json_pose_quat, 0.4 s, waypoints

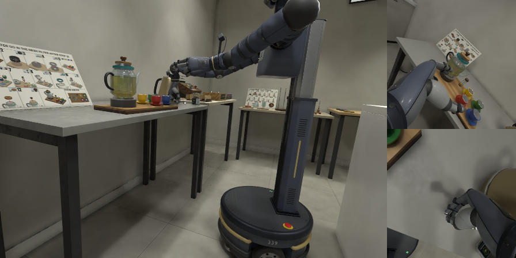R 612 -222 835, -61 10 -79, 75 -24 -61, 0, tips 15 41 124, 23 53 125, 7 53 125, -10 43 56, -22 42 51. L 499 251 1018, 66 -70 -26, -72 -69 1, 88, tips 15 5 124, 24 -98 126, 7 -99 125, -10 -40 66, -21 -39 59. Base. Camera 319 1239 931, 12 -98 -19, -99 -13 7
{"right": {"position": [0.612, -0.222, 0.835], "rotation": [0.238, -0.756, -0.567, 0.225], "gripper": 0.000, "thumb": [0.015, 0.041, 0.124], "index": [0.023, 0.053, 0.125], "middle": [0.007, 0.053, 0.125], "ring": [-0.010, 0.043, 0.056], "little": [-0.022, 0.042, 0.051]}, "left": {"position": [0.499, 0.251, 1.018], "rotation": [0.243, 0.731, -0.310, 0.558], "gripper": 0.088, "thumb": [0.015, 0.005, 0.124], "index": [0.024, -0.098, 0.126], "middle": [0.007, -0.099, 0.125], "ring": [-0.010, -0.040, 0.066], "little": [-0.021, -0.039, 0.059]}, "base": [0.000, 0.000, 0.000]}

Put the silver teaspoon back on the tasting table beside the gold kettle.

{"right": {"position": [0.612, -0.223, 0.820], "rotation": [0.221, -0.759, -0.564, 0.240], "thumb": [0.016, 0.052, 0.120], "index": [0.023, 0.050, 0.123], "middle": [0.006, 0.046, 0.121], "little": [-0.022, 0.042, 0.052]}, "left": {"position": [0.499, 0.250, 1.018], "rotation": [0.243, 0.730, -0.310, 0.558], "gripper": 0.089, "thumb": [0.015, 0.006, 0.125], "index": [0.024, -0.099, 0.126], "middle": [0.007, -0.099, 0.126]}}
